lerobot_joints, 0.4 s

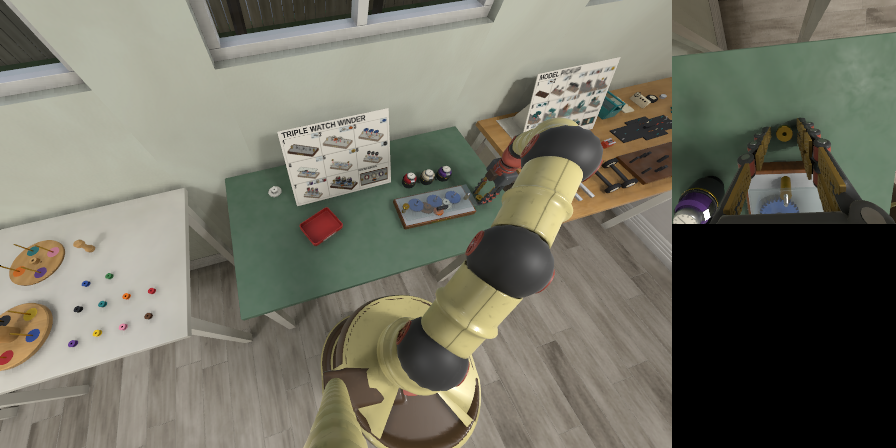R joints 41 44 26 61 0 48 -139, 578 -473 22, 0 0 -100, -99 -14 0, 42. Torso joints 254. Base. Camera 43 179 887, 47 -4 -88, -9 -100 0
{"j1.pos": 40.8, "j2.pos": 43.6, "j3.pos": 26.3, "j4.pos": 61.3, "j5.pos": -0.2, "j6.pos": 48.4, "j7.pos": -139.0, "grip.pos": 32, "t1.pos": 253.8, "forward.pos": 0.0, "left.pos": 0.0, "turn_left.pos": 0.0}

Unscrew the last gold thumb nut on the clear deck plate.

{"j1.pos": 40.8, "j2.pos": 41.8, "j3.pos": 25.9, "j4.pos": 62.2, "j5.pos": -0.2, "j6.pos": 49.7, "j7.pos": -139.0, "grip.pos": 32, "t1.pos": 253.8, "forward.pos": 0.0, "left.pos": 0.0, "turn_left.pos": 0.0}
